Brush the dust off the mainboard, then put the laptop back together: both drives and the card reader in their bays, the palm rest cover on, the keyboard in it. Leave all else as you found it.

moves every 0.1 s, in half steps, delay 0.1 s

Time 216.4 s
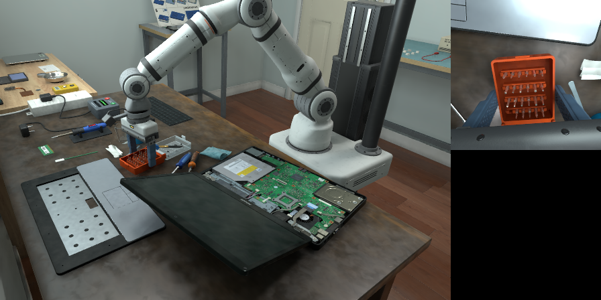C529 R441634469500600500427500568080e517530499

R504500496500510500500
R502500498500510498500
R502500500500508498500
R502498500500506500500
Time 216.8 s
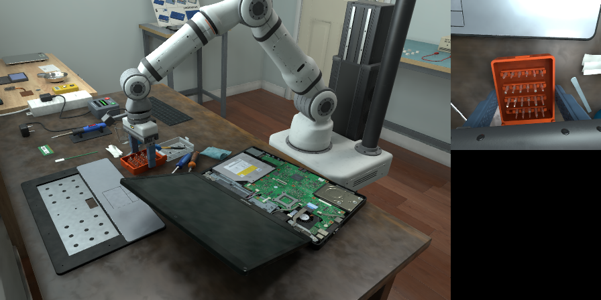C529 R442634468500600500432500573080e517530499

hold
hold
R500500500
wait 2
R500498500500500500514
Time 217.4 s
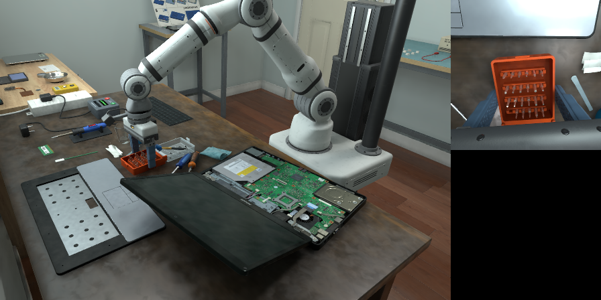C529 R442634468500600500433500574080e517530499

R500498500500500500510
hold
hold
hold
hold
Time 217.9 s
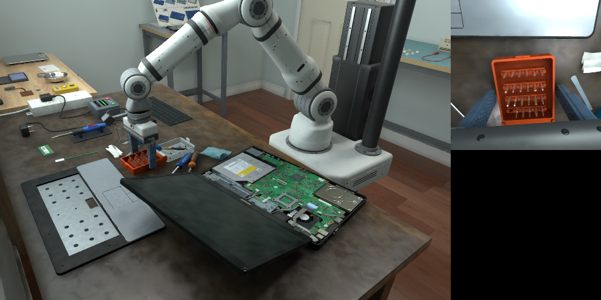C529 R442634468500600500433500574090e517530499

R500494500
R502488500
R502480498
R502474500
